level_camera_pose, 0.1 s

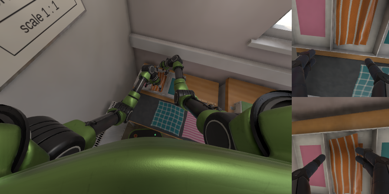R 158 799 636, -9 98 20, 94 15 -30, 72, tips 0 -45 146, 12 44 147, -12 44 147. L 66 783 439, -8 100 3, 94 8 -33, 119, tips 0 69 145, 12 -67 146, -12 -68 147. Base. Head -3 66. Camera 877, 0 91 40, 100 0 0
R539700409491598520594515470072t500500500i500500500m500500500 L516696360492600503594508467119t500500500i500500500m500500500 B500500500 E500500

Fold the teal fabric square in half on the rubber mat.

R539698406492598519594514470072 L516695357493600503594507467117t500499500i500501500m500501500 E500499
